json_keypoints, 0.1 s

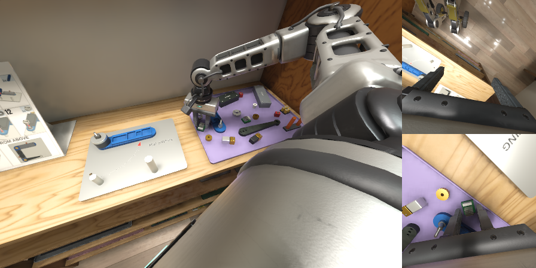R 385 -315 28, 0 0 -100, 88 48 0, 34. L 300 310 354, 0 0 -100, 0 100 0, 110. Base. Head -42 50. Camera 97 -52 431, 48 -43 -77, -67 -74 0
{"right": {"points": [384.9, -315.1, 148.4, 361.0, -328.4, 28.5, 408.8, -302.5, 28.4]}, "left": {"points": [299.8, 309.9, 473.6, 299.8, 374.9, 353.6, 299.9, 244.9, 353.6]}, "base": [0.0, 0.0, 0.000], "head": [-0.734, 0.873]}

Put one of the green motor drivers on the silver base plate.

{"right": {"points": [385.7, -315.7, 148.3, 376.8, -321.0, 28.3, 394.7, -311.2, 28.3]}, "left": {"points": [299.8, 309.9, 473.4, 299.8, 374.9, 353.4, 299.9, 244.9, 353.4]}, "head": [-0.733, 0.872]}
